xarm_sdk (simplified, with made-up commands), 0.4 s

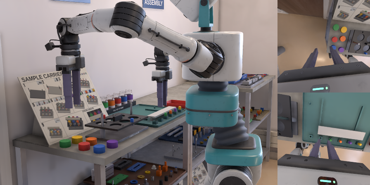R 299 -274 87, 0 1 -100, -26 -97 -1, 29. L 494 290 197, 0 -1 -100, 0 -100 1, 53. Base. Camera -61 1422 446, 27 -95 -17, -96 -27 -2
right.set_servo_cartesian([298.8, -273.9, 87.3, -179.5, -0.1, -14.9])
right.set_gripper_position(196)
left.set_servo_cartesian([494.3, 289.7, 196.9, 179.7, 0.1, 0.0])
left.set_gripper_position(349)
base.move(0.0, 0.0, 0.0)

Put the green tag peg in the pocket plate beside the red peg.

right.set_servo_cartesian([287.7, -311.0, 60.8, -180.0, -0.1, -14.9])
left.set_servo_cartesian([494.3, 289.8, 196.9, 179.8, 0.1, 0.0])
